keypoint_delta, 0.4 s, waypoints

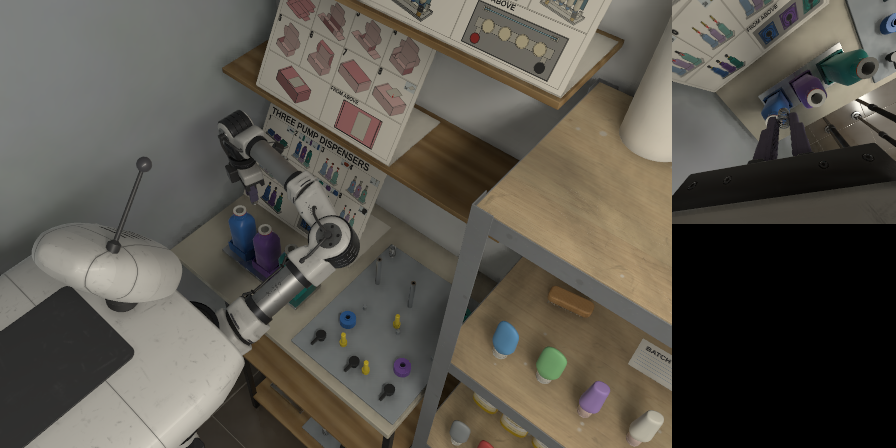R -219 1169 1049, 4 100 2, 47 -1 -88, 16. Base. Camera 1423, 0 78 63, 100 1 0

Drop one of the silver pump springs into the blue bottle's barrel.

R465529514499500481484500509 B500500500
